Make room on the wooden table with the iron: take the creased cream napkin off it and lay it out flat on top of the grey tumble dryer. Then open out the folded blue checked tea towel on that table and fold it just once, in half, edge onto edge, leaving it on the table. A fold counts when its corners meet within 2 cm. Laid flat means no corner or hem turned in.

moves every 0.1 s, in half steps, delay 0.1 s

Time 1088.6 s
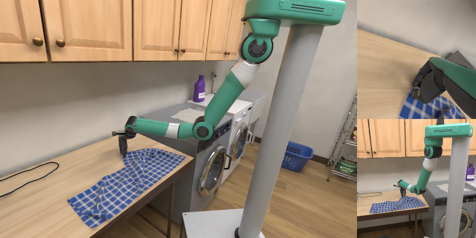C520 R425656509497600497455501589009t521542653i530569655m506572655

R507510493t500505500i500494500m500495500
R505510494t501505500i500495500m500495500
Rt501505500m500495500
R506508497t501506500i499497499m500494500
Rt501501500m500494500
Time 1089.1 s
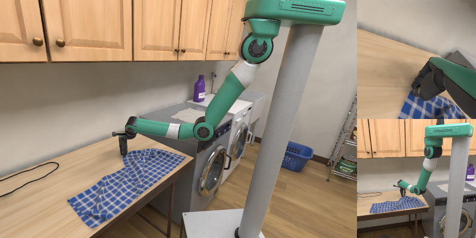C520 R425656508497600498455501589000t521546654i530565656m506566655

Rt502514496i499488496m500495498
Rt504527490i499480492m501491495
Rt505537484i498474488m501489493
hold
Ri495478489
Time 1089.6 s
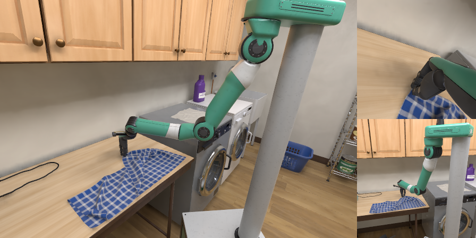C520 R426656508497600498455501589000t520547654i532562655m505562654

hold
Ri497476489
R506500500
R511484497
R518468492500496500500
R528462488500486500500
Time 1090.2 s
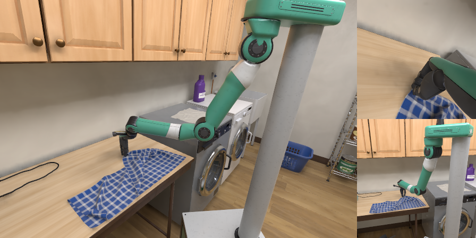C520 R427654507497600498455501589000t519548654i530562655m504562654

R538462486501476499500
R545462485503472497500
R548462482503468497500
R549464480501466499500
R545468482501470499500
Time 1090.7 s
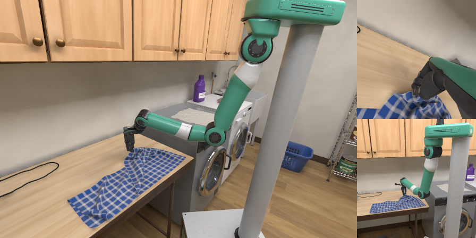C520 R439643503499600499434500575000t519548653i530562655m504562654

R535474486501476499500
R522484491500484497500
R510494495
hold
R500500500
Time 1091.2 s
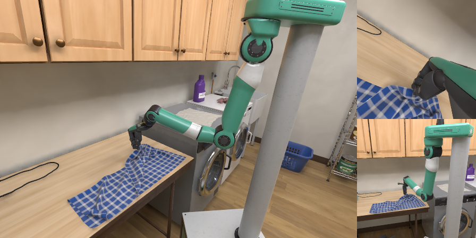C520 R446638500500600500423500564000t519548653i530562655m504562654

hold
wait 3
R511494500500492500500
R524490498499482499500
R538488497500474497500
R547486494500468497500
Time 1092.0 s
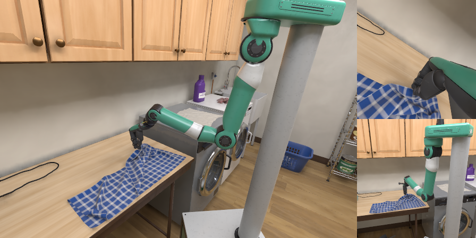C520 R449637499501600499417501556000t518548653i530562655m504562654

R549482494499466499500
R549482497498466496500
R549484497498466496500
R549486497498464496500
R551490499498464496500
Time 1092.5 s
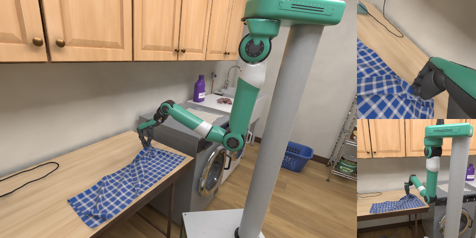C520 R463632498503600500404503526000t518548653i530562655m504562654

R551492499497466497500
R555496500497466497500
R558498503500466497500
R561504505500466497500
R562506507499466499500
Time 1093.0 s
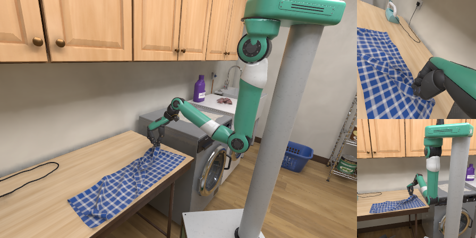C520 R479631498504600501400504493000t517549653i530561655m504563654

R564512508500466497500
R563516510500466497500
R558520511500464497500
R554524513499466499500
R553528514497472500500
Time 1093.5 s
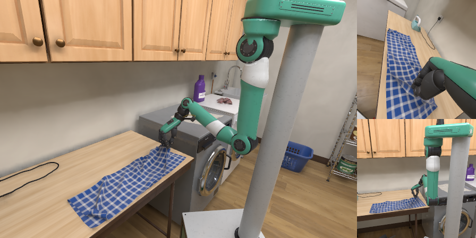C520 R496634500504600502409504460000t517549653i530561654m504563654

R553532517496478504500
R552536521493484507500
R546538524492488509500
R539540523493490510500
R535538522493492510500
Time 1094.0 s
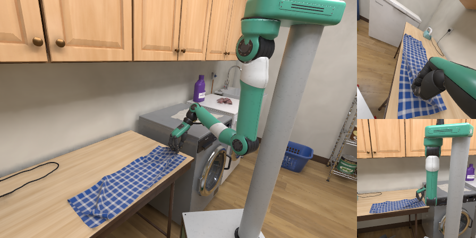C520 R509644505495600496417494444000t517549653i530560654m504563654

R530534520495492509500
R523528516495494506500
R513516510
R503504503500498500500
R500500500
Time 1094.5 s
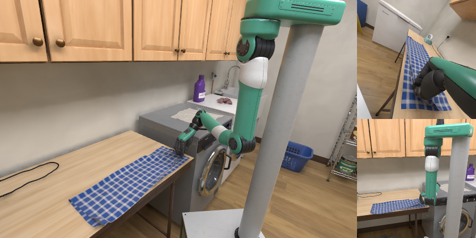C520 R515651509488599491421485441000t516549653i530560654m504563654

hold
hold
hold
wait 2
R503500489500498500500
R505502480501496499500
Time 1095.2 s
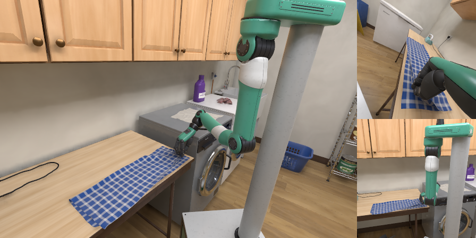C520 R515651508489599491421486440000t516549653i530560654m504563654

R506502479501494499500
R507502481500494500500
R504500490500496500500
hold
R500500500
